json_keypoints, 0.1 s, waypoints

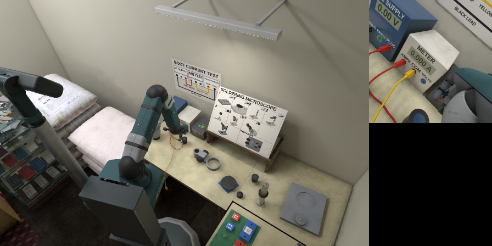R 579 -43 910, 2 8 -100, 97 -23 0, 36, tips 15 12 112, 15 82 113, 7 43 74. Base. Camera -416 -466 2156, 64 26 -72, 28 -95 -9
{"arm": {"points": [576.2, -53.5, 1029.2, 551.4, -36.9, 909.7, 605.7, -49.9, 909.7], "thumb": [15.0, 11.8, 112.1], "index": [14.8, 82.2, 112.5], "middle": [6.5, 43.2, 74.4]}, "base": [0.0, 0.0, 0.000]}

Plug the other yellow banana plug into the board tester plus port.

{"arm": {"points": [570.4, -50.8, 1042.8, 545.1, -33.8, 923.3, 600.0, -47.6, 923.1], "thumb": [15.0, 11.2, 111.3], "index": [14.6, 83.1, 113.2], "middle": [6.5, 43.5, 72.8]}, "base": [-0.6, 0.0, 0.000]}
